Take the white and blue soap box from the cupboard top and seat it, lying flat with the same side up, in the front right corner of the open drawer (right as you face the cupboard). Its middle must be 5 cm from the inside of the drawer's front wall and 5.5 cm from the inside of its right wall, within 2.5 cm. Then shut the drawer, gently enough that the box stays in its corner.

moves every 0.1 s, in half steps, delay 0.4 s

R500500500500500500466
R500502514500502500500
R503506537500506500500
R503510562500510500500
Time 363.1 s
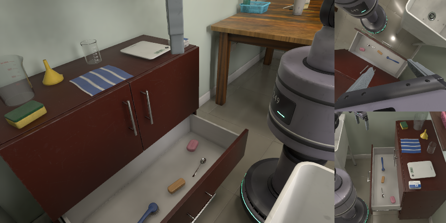C536 R503536359500600500505500400110e578465387

R504510581500512500500
R506512593500514500500
R504514603501514499500
R504516606501516499500
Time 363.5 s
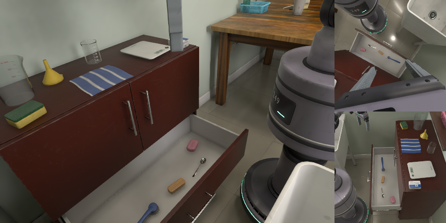C536 R504537364500600500502500400087e579464388

R504516606503516500500
R506516607503516500500
R506516607503516500500
R504518606503516500500
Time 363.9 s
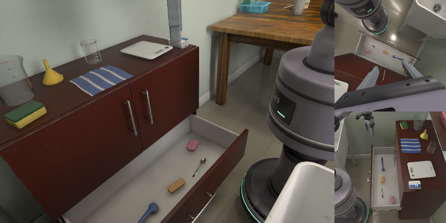C536 R504540385500600499491499400076e582461396

R503518607503516500500
R503516607503516500500
R503516607503516500500
R504518606501516499500
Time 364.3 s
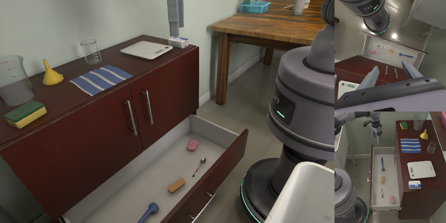C536 R505544408500600499479499402076e583460404

R504518606501516499500
R504518606503516500500
R504516606504516501500
R504518606503516500500
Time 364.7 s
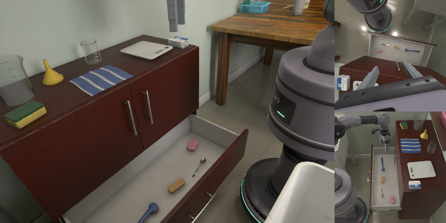C536 R506547431500600499468499405076e582461412

R504518606503516500500
R504518606501516501500
R504520606501516501500
R503524607503516500500
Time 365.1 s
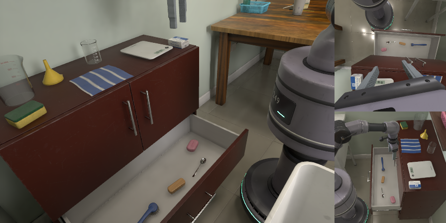C536 R507551454500600499456499410076e579465422

R503530605503516500500
R504536603503516500500
R504540603503516500500
R501542595501514501500
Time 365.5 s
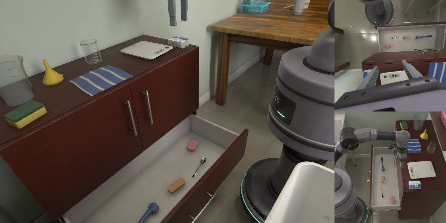C536 R508555477500600499446499416076e575472434

R501544583501512501500
R501538569
R500532554
R500520534
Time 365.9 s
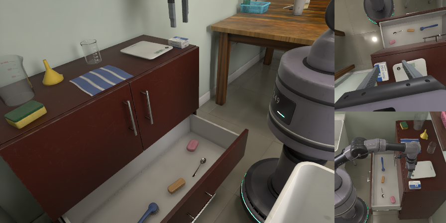C536 R509563499501600499436499423076e570485447

R500508514
hold
R497500500
hold
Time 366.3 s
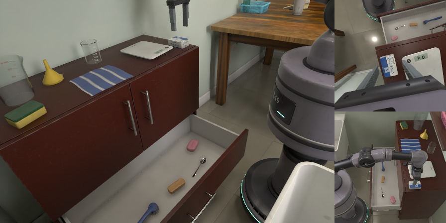C536 R510571512500600499433499426076e567499457

hold
R497510503
R493524510
R490540516
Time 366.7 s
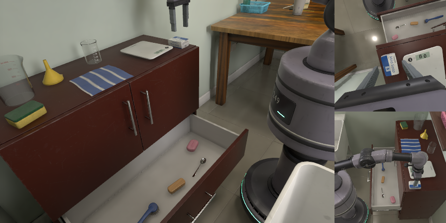C536 R510571513500600499433500426076e567501458

R490552516
R493552510
R494548506
R497538503
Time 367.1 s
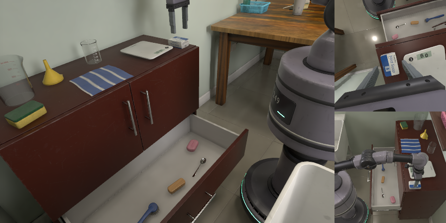C536 R509574514500600499433500426076e566504459

R499530501
R499518501
R499506501
hold
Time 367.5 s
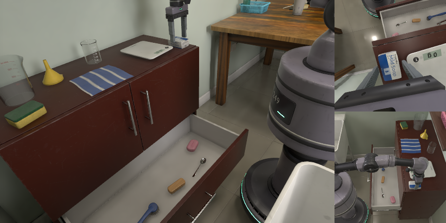C536 R507585516500600499433500426076e564512461

hold
R500500500500502500479
hold
hold
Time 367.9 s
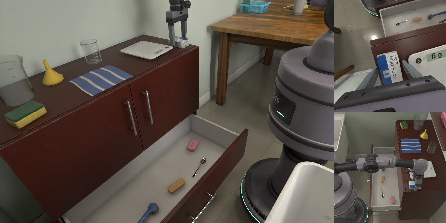C536 R507589516500600499433500426076e564513461

hold
hold
hold
R500496500
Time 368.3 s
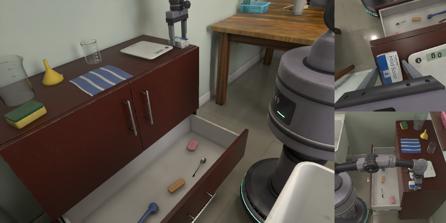C536 R507589516500600499432500426076e564513461

R500484500500500500493
R503470500
R508458494
R514450486
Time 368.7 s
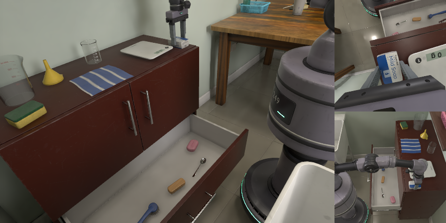C536 R507589516500600499432500426061e564513461

R523448477
R528454472
R530466470
R524476473
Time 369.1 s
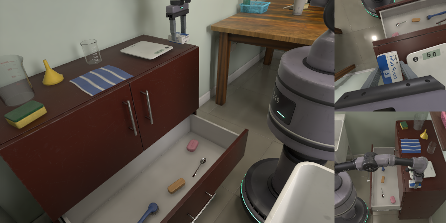C536 R508582516500600500432500426061e565509461

R514488486
hold
hold
hold
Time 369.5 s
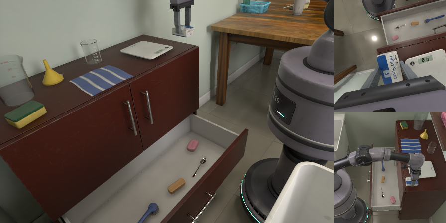C536 R514573510499600500432499426061e570494456

R513498484
R528498466500498500500
R542494449500488500500
R552496436500476500500
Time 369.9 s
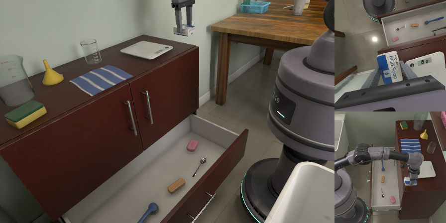C536 R515572509500600499432500426061e571491455

R559498429500468497500
R564500425500464497500
R562508424499464499500
R562518426497464497500
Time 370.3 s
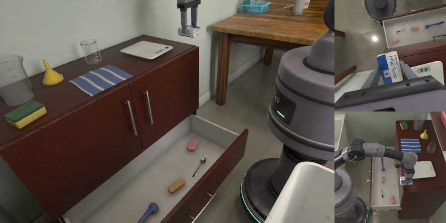C536 R522572501499600500437500422061e576481450

R559532429497462497500
R554544432499462499500
R547556436499464499500
R541566442499464499500
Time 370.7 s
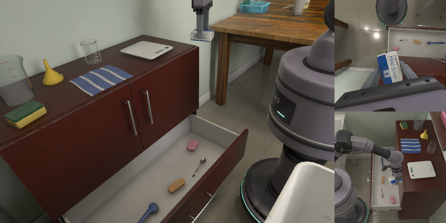C536 R535573485499600501460500408061e586467438

R534574449499464499500
R528580455500464500500
R523584463500464500500
R518588470500462500500
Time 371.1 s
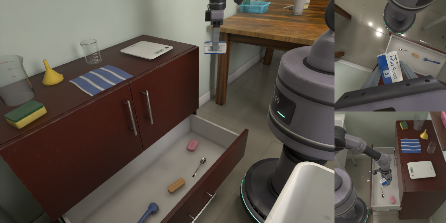C536 R546584471500600500487500401061e591462432

R516590473500462500500
R514592475500464500500
R513594479500464503500
R513594482500464503500
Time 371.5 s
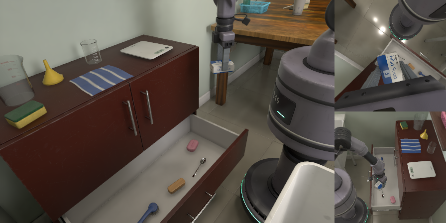C536 R552603462500600500515500401061e586465434

R510594484501464501500
R506594489501464501500
R504594490500464500500
R504596493500466500500
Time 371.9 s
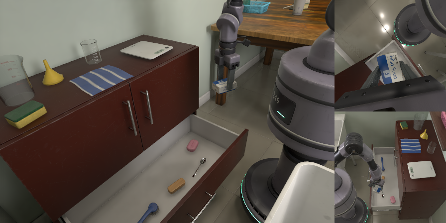C536 R555624457500600499542499409061e574477442

R503598494501472501500
R500600497501482501500
R500604500501490501500
R500604500
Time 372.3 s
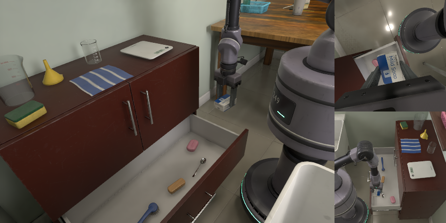C536 R557645454501600499565499424061e563494449

R500594500
R499580501
R499562501
R499544501
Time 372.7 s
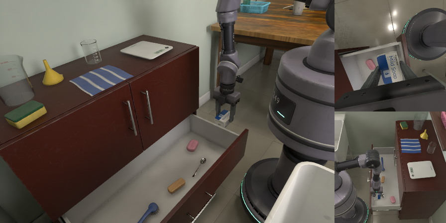C536 R557668453501600499574499433061e556516454

R500522500
hold
hold
R501522501499500499500
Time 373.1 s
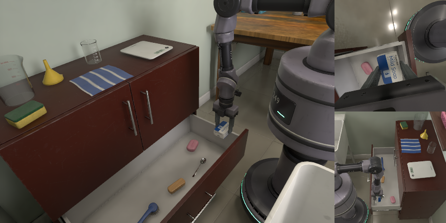C536 R557684453501600500574499433061e554534455

R503546503497500497500
R501566504497500497500
R501578501497500497500
R500586500499500499500
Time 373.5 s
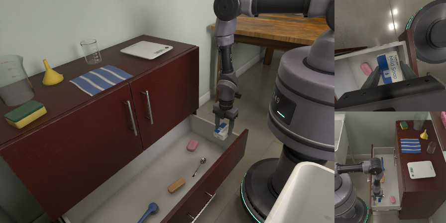C536 R557686453500600500574500433061e554537455

R500586500
R500574500
R500562500
R499554499
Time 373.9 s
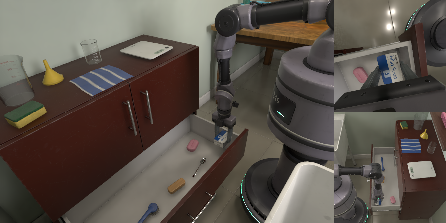C536 R558702454503600497574495433061e556551455

R499550499
R499544499
R500534500
R499520501499500501500
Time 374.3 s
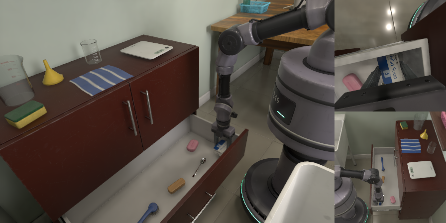C536 R558718454504600497574495433061e559568452

R500508500
hold
hold
R500506500499500499514
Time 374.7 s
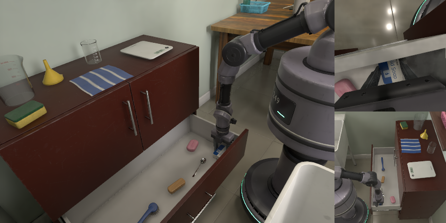C536 R558726453503600498574496433061e563579449

R500506500499500499511
hold
hold
hold
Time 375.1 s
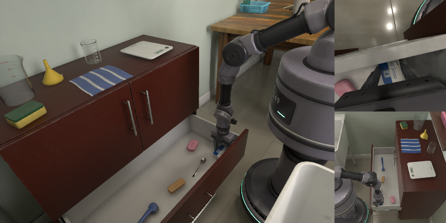C536 R558727453503600498574497433061e563579449

R500502500
hold
R500486500
R500470500
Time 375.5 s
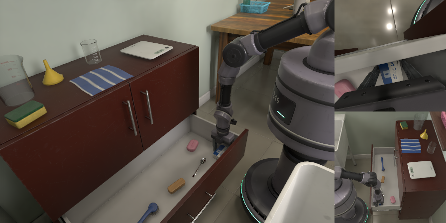C536 R558727453503600498574496433072e564579449

R500460500
R500456500
R500450500
R500434500
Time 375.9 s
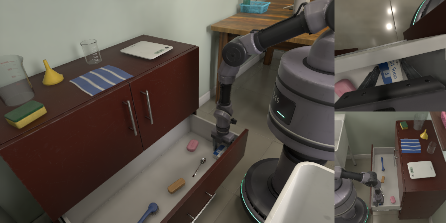C536 R558725453503600497574496433072e563579449

R500418500
R501408499
R501408499
R500416500
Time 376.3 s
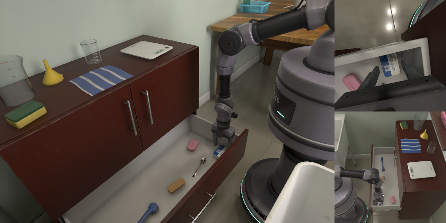C536 R558715453503600498574496433072e559568452

R500426500
R500438500
R500452500
R500474500
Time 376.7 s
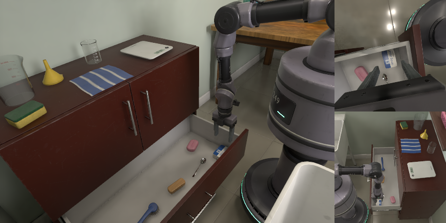C536 R558695453502600498574497433072e555549455

hold
hold
hold
R500500480500500500460
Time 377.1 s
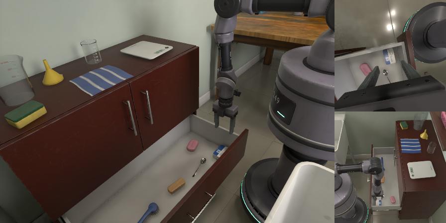C536 R558683453503600498574496433072e555535456

R499500456501500501460
R496498436503500503460
R494498421501500504460
R494498407501500504460
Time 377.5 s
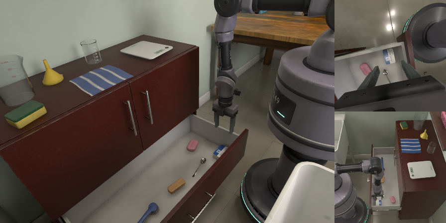C536 R558683453503600497574496433072e555534456

R496498397503500506468
R494498393501500510500
R492498393500500511500
R489504393497500511500
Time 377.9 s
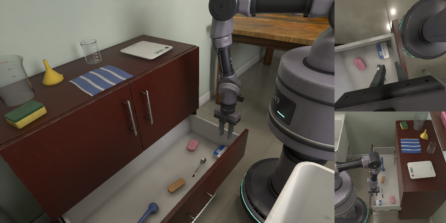C536 R557682438501600499574499433032e548534445

R487512394494500511500
R479526405493500510500
R469540421493498510500
R465546445494498508500
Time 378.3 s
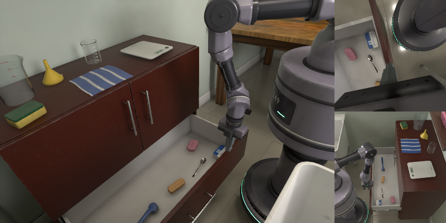C536 R555682415495600502574505433000e539536420

R463544469496500507500
R462532490497500506500
R462518504497500506500
R463508517500500506500
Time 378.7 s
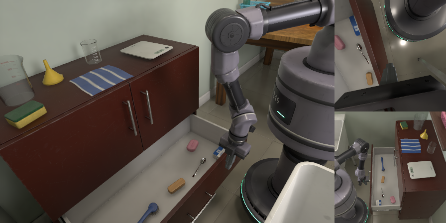C536 R550689396488599499574509433000e538542395

R466502525501500507500
R465500530501500507500
R463500534501500510500
R453500541503500511500
